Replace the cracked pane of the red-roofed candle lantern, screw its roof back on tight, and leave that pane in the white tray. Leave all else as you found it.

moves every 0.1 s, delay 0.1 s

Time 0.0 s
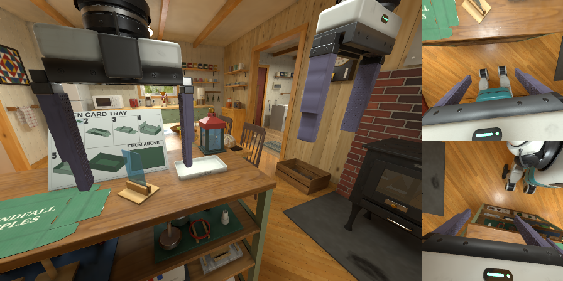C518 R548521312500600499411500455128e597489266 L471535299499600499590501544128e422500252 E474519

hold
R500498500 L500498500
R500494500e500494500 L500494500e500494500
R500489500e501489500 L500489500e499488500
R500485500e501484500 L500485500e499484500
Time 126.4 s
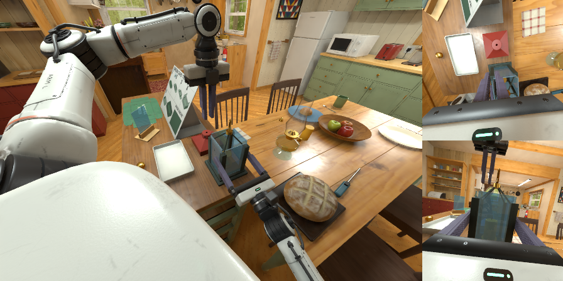C541 R513601342457481588590499544112e563609211 L494574359499600499589501545016e422520337 E545541

L506500480
L507502480e502495499
L508504480
L508506481
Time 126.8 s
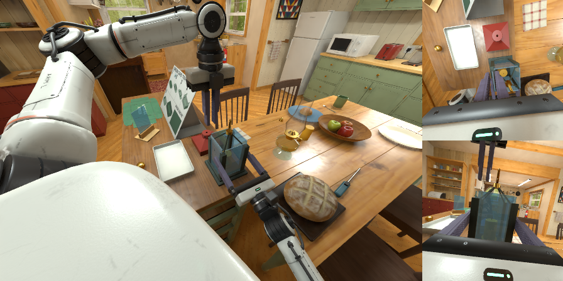C541 R513601342457481588590499544112e563609211 L496575350499600499589501545016e422519336 E545541

L507508483
L506509485
L505510489
L503510493
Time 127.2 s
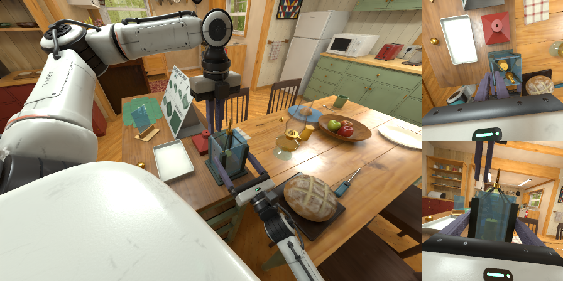C541 R513601342457481588590499544112e563609211 L499578343499600499589501545016e424519337 E545541

L502509496
L501507498
L500505499
hold
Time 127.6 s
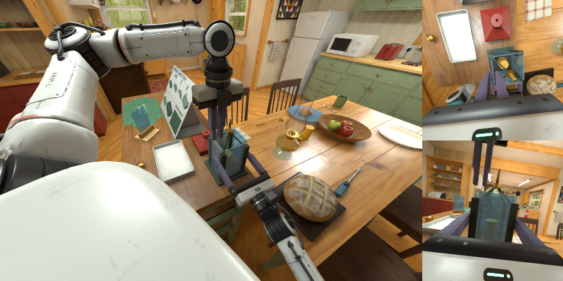C541 R513601342457481588590499544112e563609211 L501582340499600499589501545016e424519337 E545541

hold
hold
L500503501
L499506501
L499508500
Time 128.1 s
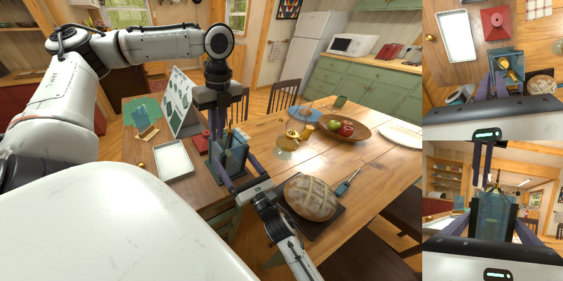C541 R513601342457481588590499544112e563609211 L501583340499600499589501545016e424520338 E545541

L500509500500501500500
L500510501
L500510501
L500510500
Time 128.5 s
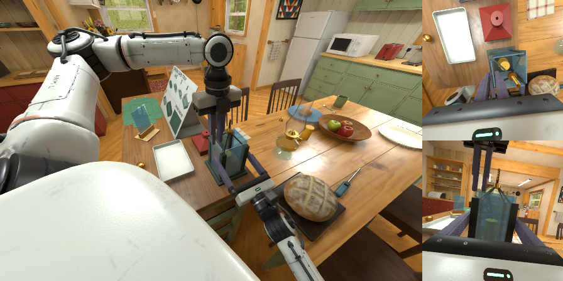C541 R513601342457481588590499544112e563609211 L500587341499600499590501544016e424521338 E545541

L500510500
L500511501
L500510501e500500500
L500508500500501500500
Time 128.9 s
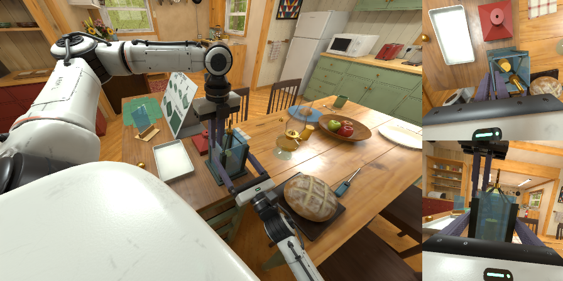C541 R513601342457481588590499544112e563609211 L500591341499600499590501544016e424523338 E545541

L501505500
L500504500
hold
hold
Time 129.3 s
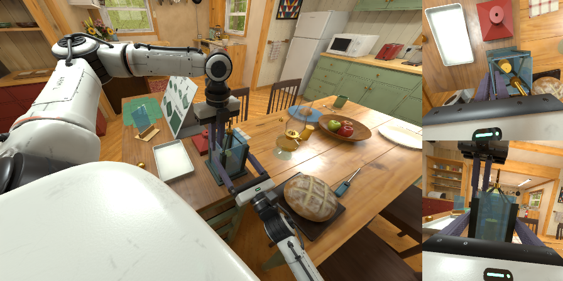C541 R513601342457481588590499544112e563609211 L501594341499600499590501543016e424523338 E545541

hold
L500499500500500500484
hold
hold
hold
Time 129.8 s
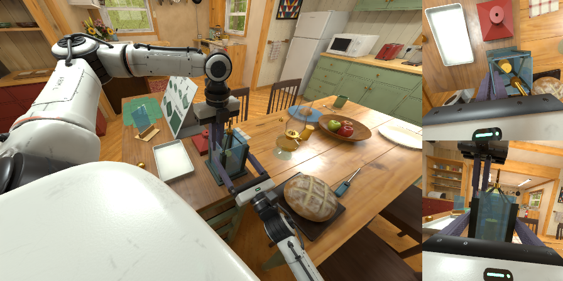C541 R513601342457481588590499544112e563609211 L500594341499600499590501543003e424523338 E545541

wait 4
L500498500
L500496500
L500493500
L500492500
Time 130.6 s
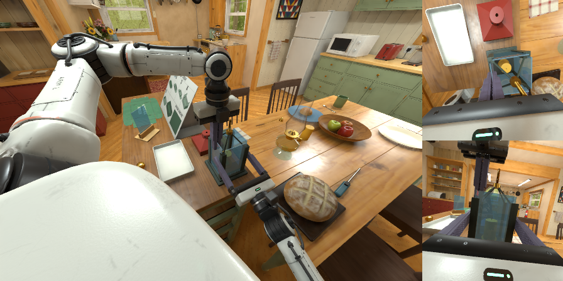C541 R513601342457481588590499544112e563609211 L500593341499600499590501543002e424523338 E545541

L500490500
L500488500
L500487500
L500488500
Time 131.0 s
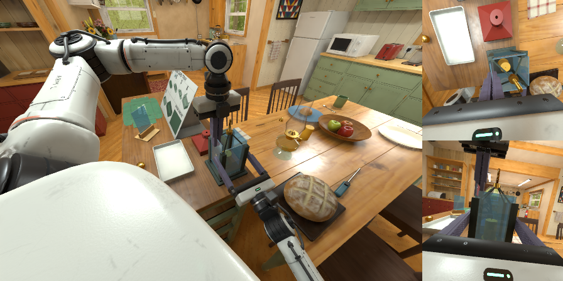C541 R513601342457482588590499544112e563609211 L500589341499600499590501543002e424522338 E545541

L500488500
L500488500
L500488500
L500488500
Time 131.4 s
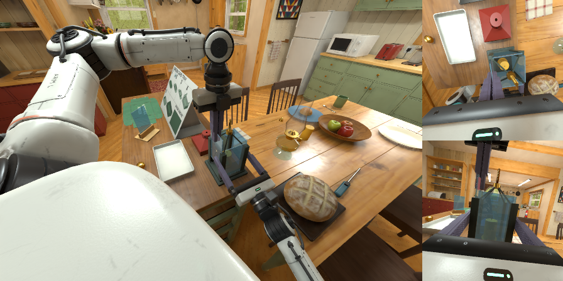C541 R513601342457481588590499544112e563609211 L500584341499600499590501543002e424520338 E545541

L500488500
L499488500
L500488500
L501487500e501492498
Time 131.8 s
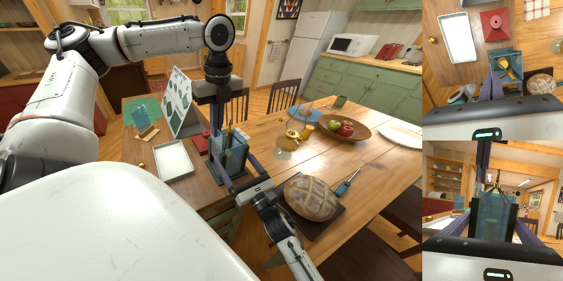C541 R513601342457481588590499544112e563609211 L500578341499600499590501543002e424519337 E545541

L500487500
L500488500
L500489500
L500489500
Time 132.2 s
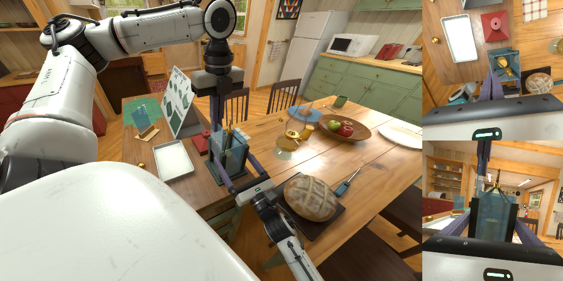C541 R513601342457481588590499544112e563609211 L500573341499600499590501543002e425516337 E545541

L500488500
L500487500
L499487500
L499488500
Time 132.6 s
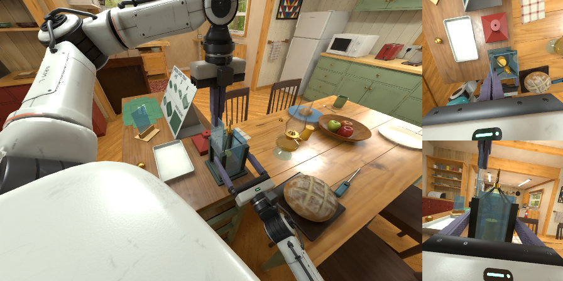C541 R513601342457482588590499544112e563609211 L500568341499600499590501543002e426515336 E545541

L500490500
L500491500
L500493500
L500496499
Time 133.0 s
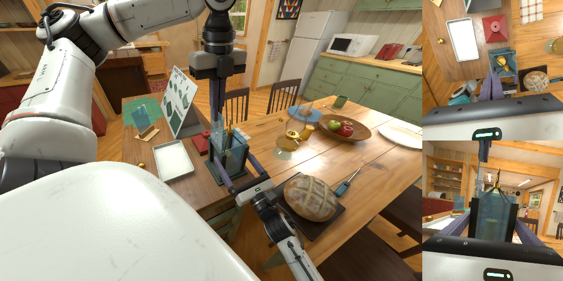C541 R513601342457482588590499544112e563609211 L500563341499600499590501543002e426513336 E545541

L500498499
hold
hold
L500498500
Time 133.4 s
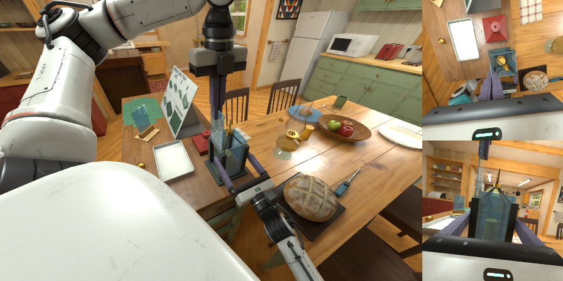C541 R513601342457481588590499544112e563609211 L500562341499600499590501543002e427513336 E545541

L500495501
L500494501
L501494501
L501493500
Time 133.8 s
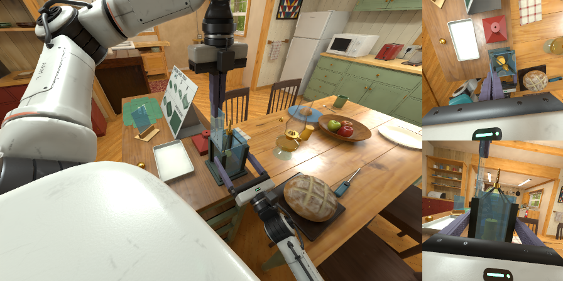C541 R513601342457481588590499544112e563609211 L500560341499600498590501543002e427512336 E545541

L500493500
L500494500
L500495499
L500497499
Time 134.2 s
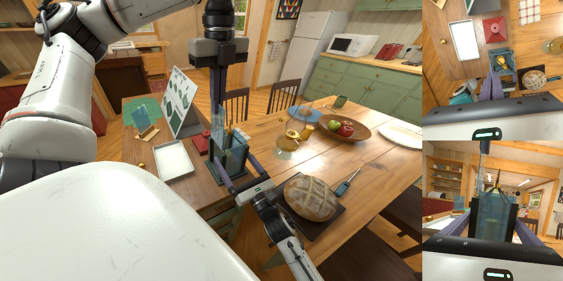C541 R513601342457481588590499544112e563609211 L501557341499600499590501543002e428511335 E545541

hold
hold
L498500500
L496499500
L493499500
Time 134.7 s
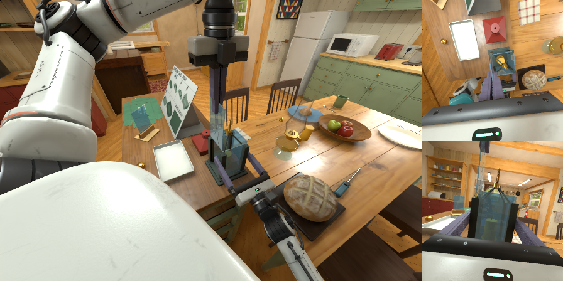C541 R513601342457481588590499544112e563609211 L500557341499600499590501543002e428511335 E545541

L491500499
L490501499e490501497
L489501500
L487502502500501501500
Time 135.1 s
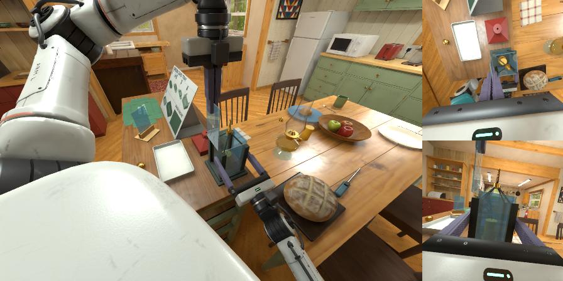C541 R513601342457481588590499544112e563609211 L497557341499600499590501543002e424512334 E545541

L486503504500503501500
L487504505501507502500
L488505506501510504500
L489506506501512505500
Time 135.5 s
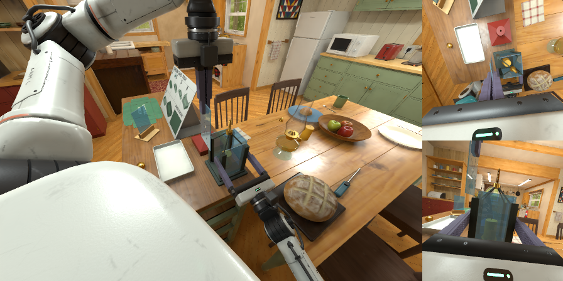C541 R513601342457481588590499544112e563609211 L491558342498600499592502538002e420515334 E545541

L489506506501512504500
L489506507502512504500
L488507507502512504500
L489507507501512505500
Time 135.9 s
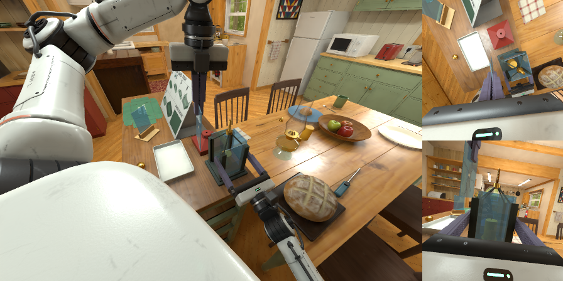C541 R513601342457481588590499544112e563609211 L486561345491600502597508521002e419517334 E545541

L489507507501512505500
L489507507502512504500
L488508506502512504500
L489508506501512504500
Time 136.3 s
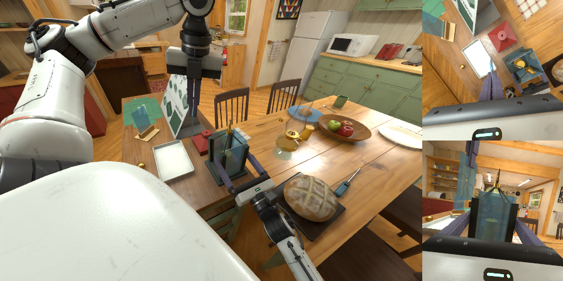C541 R513601342457481588590499544112e563609211 L480565348485599507599514502002e417519334 E545541

L489507506501512504500
L489507506501512504500
L488508506501512505500
L488509506501512505500
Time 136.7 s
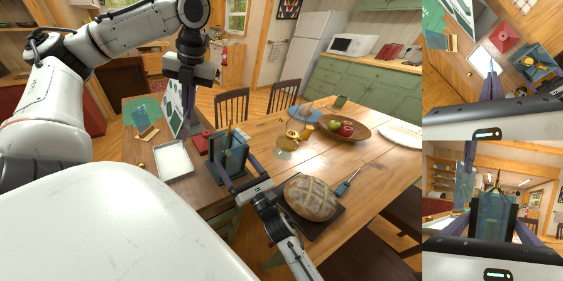C541 R513601342457482588590499544112e563609211 L475568350481598512597520484002e415522334 E545541

L489510506502512504500
L489510506502512504500
L489510506501512504500
L488510506501512504500
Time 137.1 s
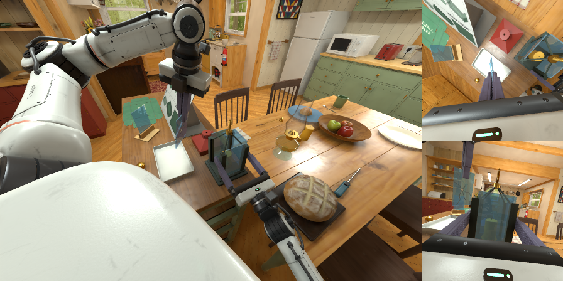C541 R513601342457482588590499544112e563609211 L470573353477596518590528467002e411526333 E545541

L488509506501512504500
L489510506501512504500
L489511506501512505500
L488510505502513505500
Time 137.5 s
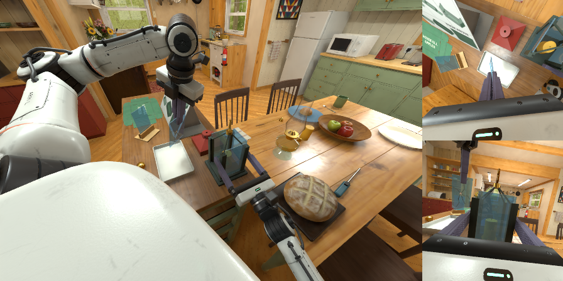C541 R513601342457482588590499544112e563609211 L464577356476594524581533451002e407530332 E545541

L487510505502512504500
L487511505501512504500
L488511505501512504500
L489512505501512504500
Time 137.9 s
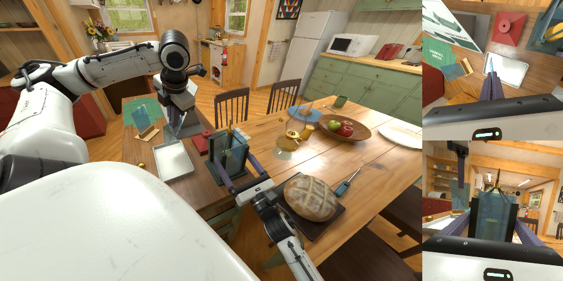C541 R513601342457482588590499544112e563609211 L459582358475592530567539438002e402535329 E545541

L488512505501512504500
L488513504502512504500
L489514504502511504500
L490514504501508503500
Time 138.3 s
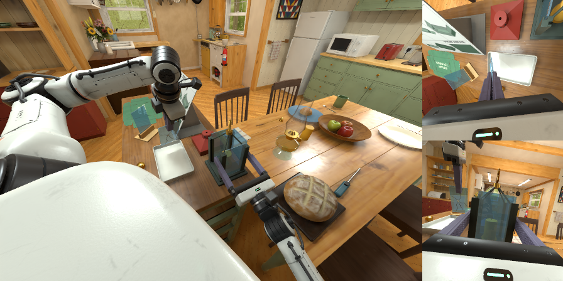C541 R513601342457482588590499544112e563609211 L453588360475590537552544427002e396541324 E545541

L490514504500504502500e491514490
L492514504
L494513504
L495513502
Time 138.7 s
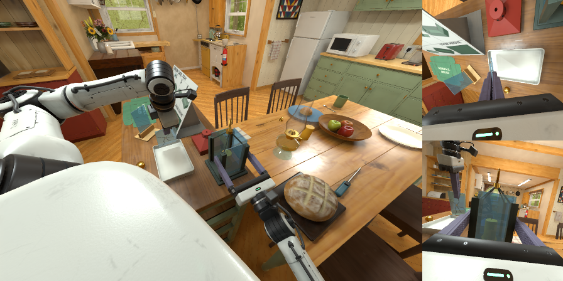C541 R513600342457482588590499544112e563608211 L449594362476589540545546424002e393545320 E545541

L496512501
L498510501
L499509501
L499507501
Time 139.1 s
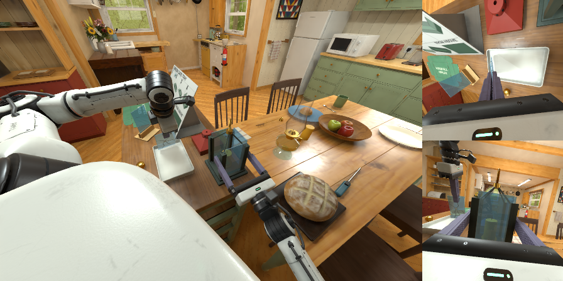C541 R513600342457482588590499544112e563609211 L447599363475588540545547424002e391547319 E545541

L499504501
L500502500
hold
hold
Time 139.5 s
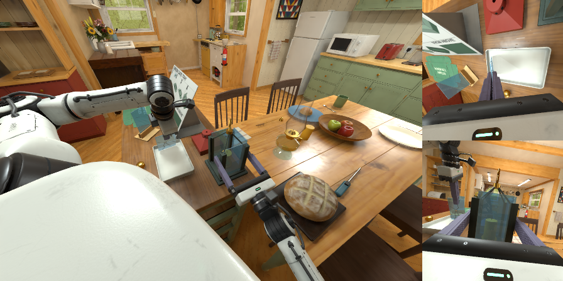C541 R513600342457481588590499544112e563609211 L447601363475588540545547424002e391547318 E545541

L500501500
L500502500
hold
L500503500500501499518
hold
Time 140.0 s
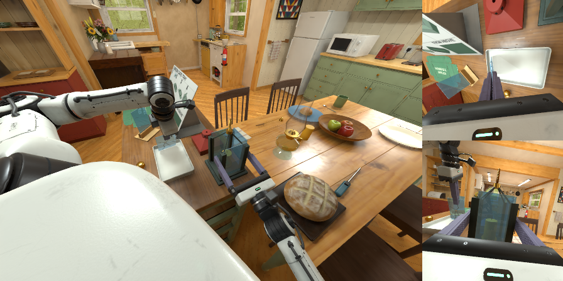C541 R513600342457481588590499544112e563609211 L447602363475588540545547424002e391547318 E545541

L500502500499500499500
hold
hold
hold
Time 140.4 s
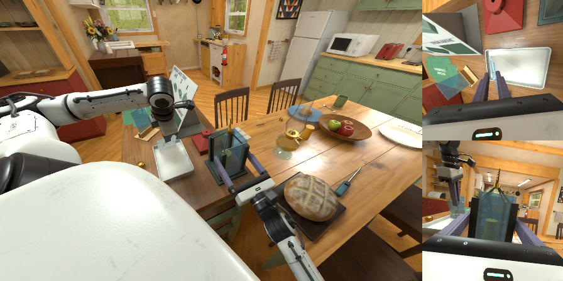C541 R513600342457481588590499544112e563609211 L447602363476588540545547424020e391547318 E545541

L500500500500500500530
hold
hold
hold
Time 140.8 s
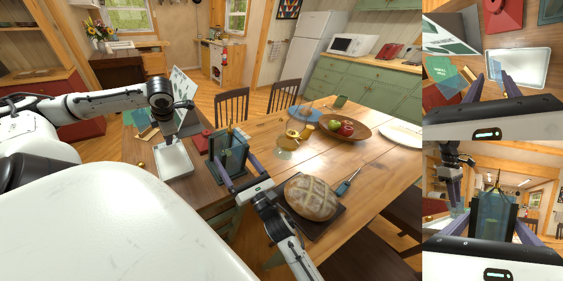C541 R513600342457481588590499544112e563609211 L447602363476589540545547424050e390547318 E545541

L500500500500500500530
hold
hold
hold
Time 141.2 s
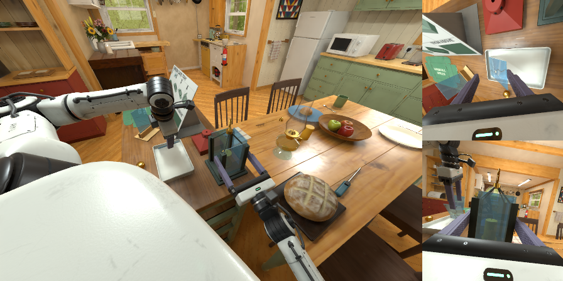C541 R513600342457481588590499544112e563609211 L447602363476589540545547424080e390547318 E545541

hold
L500501499
L501501498
L502503497
L503504495
L504506494
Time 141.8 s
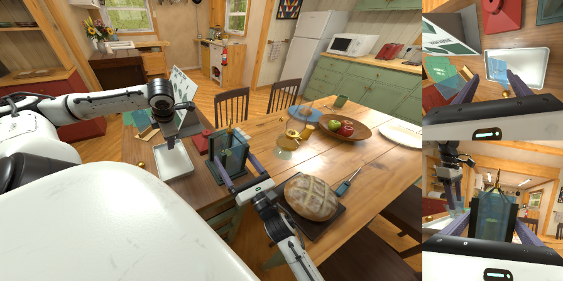C541 R513600342457481588590499544112e563609211 L448603362476589540545547424080e391547318 E545541

L504507494
L504507495
L504507494
L504507494
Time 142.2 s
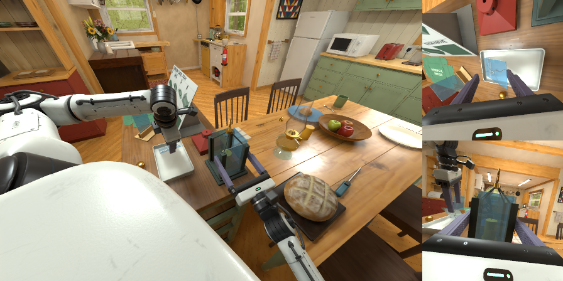C541 R513600342457481588590499544112e563609211 L449606360476588540545547424080e391546319 E545541

L503507494
L503508495
L503508495
L502508496
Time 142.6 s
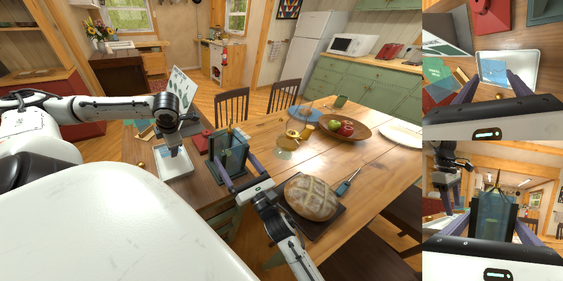C541 R513600342457482588590499544112e563608211 L451610357476588540545547424080e392546320 E545541

L502508496
L502508496
L503508497
L503509496
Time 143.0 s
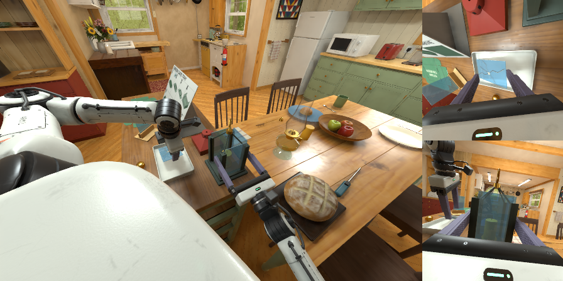C541 R513600342457482588590499544112e563608211 L452613355476588540545547424080e393545321 E545541

L502509496
L502508496
L502508496
L501509497
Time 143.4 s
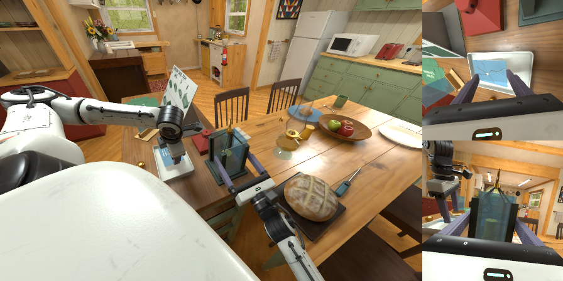C541 R513600342457482588590499544112e563608211 L453617354476588540545547424080e394544322 E545541

L501509497
L501508497
L501507498
L501505499
